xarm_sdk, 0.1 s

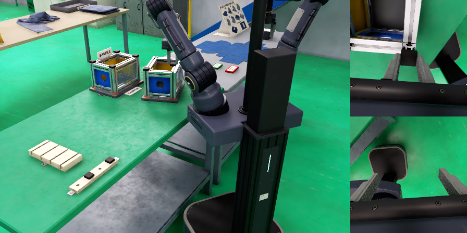R 333 -296 351, 0 0 -100, 0 -100 0, 110. L 455 169 232, 0 0 -100, -54 -84 0, 29. Base. Camera -1194 837 888, 81 -33 -49, -38 -92 0
right.set_servo_cartesian([332.7, -295.7, 351.1, -180.0, 0.1, 0.0])
right.set_gripper_position(850)
left.set_servo_cartesian([455.3, 168.5, 232.3, 180.0, 0.1, -32.7])
left.set_gripper_position(223)
base.move(0.0, 0.0, 0.0)

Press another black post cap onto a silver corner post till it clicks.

right.set_servo_cartesian([332.6, -295.7, 351.1, -180.0, 0.1, 0.0])
left.set_servo_cartesian([454.6, 168.1, 213.2, 179.9, 0.2, -33.2])
left.set_gripper_position(154)
base.move(0.1, 0.0, 0.0)
